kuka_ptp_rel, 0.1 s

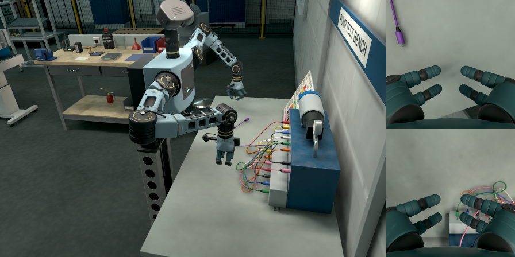R joints 51 88 -60 131 84 -84 -47, 345 -314 189, 0 0 -100, 0 100 0, 29, tips 19 -23 109, 19 23 109, -19 23 109, -19 -23 109. L joints 19 111 -63 112 97 -45 -26, 272 515 84, 0 -2 -100, -86 51 -1, 29, tips 19 23 109, 19 -23 109, -19 -23 109, -19 23 109. Torso joints 811. Base. Camera 514 -1271 917, -26 83 -50, 96 26 -6

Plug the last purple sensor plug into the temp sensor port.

R: PTP_REL {A1 0.09, A2 -0.05, A3 0.08, A4 0.47, A5 -0.08, A6 -0.23, A7 0.51}
L: PTP_REL {A1 0.05, A2 0.07, A3 -0.35, A4 -0.28, A5 0.42, A6 0.31, A7 -0.63}
L: GRIP(28.9)
SET_base({forward 9.8, left -21.3, turn_left -0.07})
